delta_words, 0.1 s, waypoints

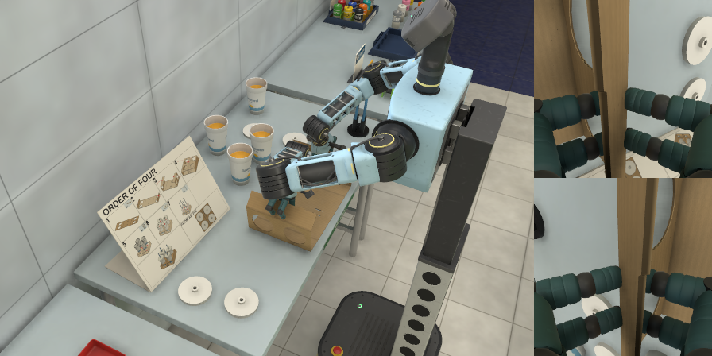R 220 1216 1520, 25 85 47, -40 53 -75, 0, tips 19 -6 108, 19 7 108, -19 7 108, -19 -6 107. L 39 1216 1185, -25 85 -47, -40 -53 -75, 0, tips 19 6 108, 19 -7 108, -19 -7 108, -19 6 107. Base. Camera 1325, 0 66 75, 100 0 0

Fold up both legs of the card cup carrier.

R right 26 down 27 away 48 tipaway 3 tipright 2 open 1t500509494i500486488m500486488r500513489 L left 25 down 27 near 47 tipaway 2 tipright 1t500490492i500514488m500513488r500487490 B500500500
